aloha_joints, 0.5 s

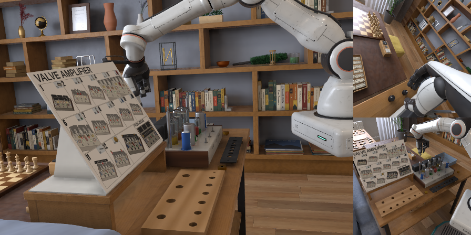R joints 17 44 69 -59 72 56, 712 -319 951, -14 1 -99, 21 -98 -4, 35, tips 21 38 176, 34 95 178, 9 95 178, -14 57 94, -30 55 84. Torso joints 526. Base. Camera 700 1028 1178, -10 -97 -20, -99 12 -6
[0.298, 0.769, 1.203, -1.027, 1.249, 0.975, 0.26, 0.021, 0.038, 0.176, 0.034, 0.095, 0.178, 0.009, 0.095, 0.178, -0.014, 0.057, 0.094, -0.030, 0.055, 0.084, 0.526, 0.000, 0.000, 0.000]

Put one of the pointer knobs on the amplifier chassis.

[0.303, 0.865, 1.289, -1.047, 1.030, 1.159, 0.26, 0.022, 0.039, 0.176, 0.034, 0.094, 0.178, 0.009, 0.094, 0.178, -0.014, 0.057, 0.094, -0.030, 0.056, 0.085, 0.526, 0.000, 0.000, 0.000]
